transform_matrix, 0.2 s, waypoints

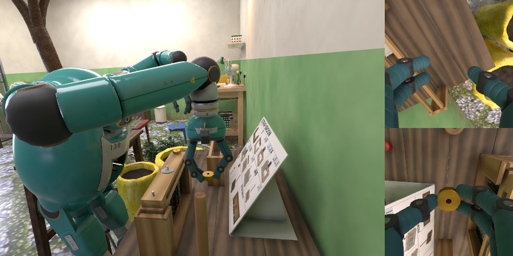R 512 -240 246, 1 0 -100, -99 -17 0, 20, tips 0 -21 145, 12 17 146, -12 16 146. L 315 297 292, 0 -1 -100, -86 51 0, 46, tips 0 32 145, 12 -31 146, -12 -31 146. Base. Camera 589 -726 504, -21 94 -28, 98 20 -6
right matrix: 0.171 -0.985 0.005 0.512 -0.985 -0.171 -0.002 -0.240 0.002 -0.005 -1.000 0.246; gripper: 0.020; thumb: 0.000 -0.021 0.145; index: 0.012 0.017 0.146; middle: -0.012 0.016 0.146
left matrix: -0.505 -0.863 0.001 0.315 -0.863 0.505 -0.006 0.297 0.005 -0.004 -1.000 0.292; gripper: 0.046; thumb: 0.000 0.032 0.145; index: 0.012 -0.031 0.146; middle: -0.012 -0.031 0.146
base: 0.000 0.000 0.000

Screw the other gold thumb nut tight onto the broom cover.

right matrix: 0.323 -0.946 -0.002 0.481 -0.946 -0.323 0.004 -0.242 -0.005 0.000 -1.000 0.254; gripper: 0.005; thumb: 0.000 -0.003 0.138; index: 0.012 0.003 0.141; middle: -0.012 0.002 0.141
left matrix: -0.506 -0.863 0.002 0.315 -0.863 0.506 -0.006 0.297 0.004 -0.004 -1.000 0.292; index: 0.012 -0.032 0.146
